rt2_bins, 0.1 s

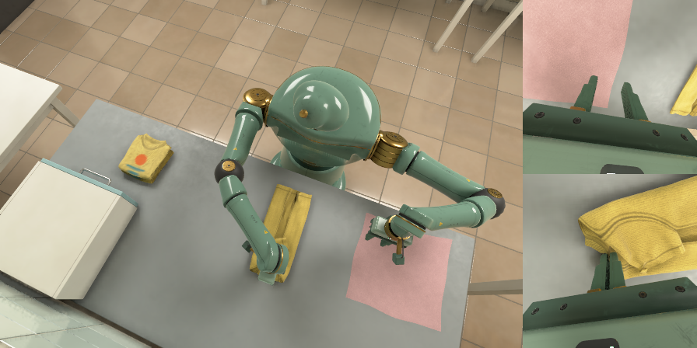R 668 16 40, 4 1 -100, -100 -6 -4, 3. L 464 293 100, 8 -9 -99, 1 -100 9, 40. Base. Camera 760 42 1060, -35 -17 -92, -39 92 -2

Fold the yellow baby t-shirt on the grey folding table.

0 124 128 134 128 126 128 243 128 128 128 128 128 128 163 128 128 128
